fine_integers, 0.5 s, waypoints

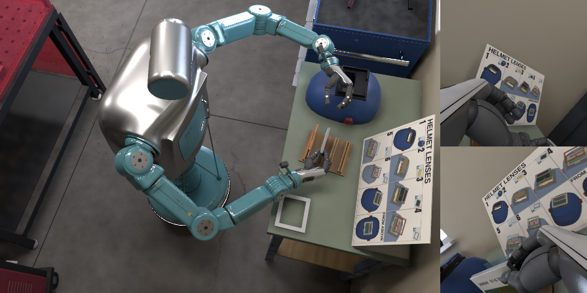R 595 103 943, -1 98 -17, 100 1 0, 2, tips 15 38 124, 22 56 125, 4 56 125. L 576 241 1061, -1 -97 -26, -100 1 0, 26, tips 15 -27 125, 21 -67 125, 4 -67 126. Base. Camera 540 -511 2244, -21 35 -91, 92 39 -6
59511,10295,94301,-13337,-13379,-11155,247,1540,3840,12384,2150,5552,12519,360,5622,12491,57595,24091,106054,13912,-14028,10719,2565,1515,-2657,12453,2107,-6726,12516,405,-6719,12563,0,0,0

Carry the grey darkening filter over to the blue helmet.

59620,5329,109044,-13119,-12967,-11447,0,1956,7535,10309,1950,2955,11120,479,4245,11790,60159,21610,107890,11796,-11810,12217,2548,1525,-2650,12456,2105,-6667,12546,407,-6655,12524,-1,0,0
